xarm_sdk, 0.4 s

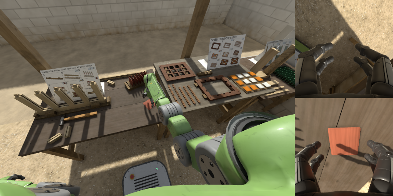R 620 -167 795, 0 0 -100, -92 -40 0, 105, tips 19 -60 147, 18 61 147, -18 61 146, -18 -60 147. L 243 692 755, 5 14 -99, 70 70 13, 50, tips 18 33 147, 18 -33 146, -18 -33 146, -18 33 147. Base. Head -14 53. Camera 105 -16 1539, 59 -15 -80, -24 -97 0
right.set_servo_cartesian([620.0, -167.3, 795.4, -179.9, -0.2, -66.6])
right.set_gripper_position(711)
right.move_thumb(18.5, -60.4, 146.9)
right.move_index(18.4, 61.0, 146.9)
right.move_middle(-18.4, 60.6, 146.4)
right.move_ring(-18.4, -60.3, 146.7)
left.set_servo_cartesian([242.8, 691.9, 755.4, 172.3, -3.8, 135.5])
left.set_gripper_position(337)
left.move_thumb(18.4, 33.0, 146.6)
left.move_index(18.4, -33.0, 146.3)
left.move_middle(-18.4, -32.9, 146.4)
left.move_ring(-18.4, 33.1, 146.5)
base.move(0.0, 0.0, 0.0)
head.move(-14.1, 52.6)

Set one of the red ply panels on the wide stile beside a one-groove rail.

right.set_servo_cartesian([619.9, -168.6, 760.8, -179.8, -0.3, -67.0])
right.set_gripper_position(662)
right.move_thumb(18.5, -57.3, 147.3)
right.move_index(18.4, 54.6, 147.4)
right.move_middle(-18.4, 53.8, 146.9)
right.move_ring(-18.4, -53.5, 147.2)
left.set_servo_cartesian([243.2, 692.1, 755.1, 172.3, -3.8, 135.5])
left.move_thumb(18.4, 32.9, 146.6)
left.move_index(18.4, -33.1, 146.2)
left.move_middle(-18.4, -33.1, 146.3)
left.move_ring(-18.4, 33.5, 146.5)
base.move(0.0, -0.1, 0.0)
